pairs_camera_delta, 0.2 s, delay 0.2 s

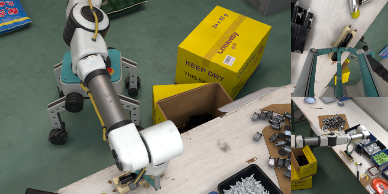R -5 209 1030, -13 40 91, -43 -85 31, 1, tips 0 -11 198, 5 1 199, -4 1 200. Base. Camera 1700, 0 -65 -76

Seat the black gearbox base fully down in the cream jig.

position x=+0 y=+1 z=+3 grip=-1 thumb thumb_x=+0 thumb_y=+5 thumb_z=-2 index index_x=-10 index_y=-4 index_z=-4 middle middle_x=+10 middle_y=-4 middle_z=-4 | base forward=+0 left=+0 turn_left=+0.0
